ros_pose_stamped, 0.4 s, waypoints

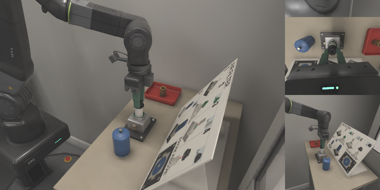R 499 208 1005, 0 0 -100, -21 98 0, 24. Camera 815 -247 1443, -44 67 -60, 83 55 0
pose: {position: {x: 0.4995, y: 0.2076, z: 1.0048}, orientation: {x: -0.105, y: 0.995, z: 0.000, w: 0.001}}
gripper: {position: 0.0244}

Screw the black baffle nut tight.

pose: {position: {x: 0.4993, y: 0.2075, z: 1.0053}, orientation: {x: 0.369, y: 0.929, z: -0.002, w: 0.001}}
gripper: {position: 0.0004}
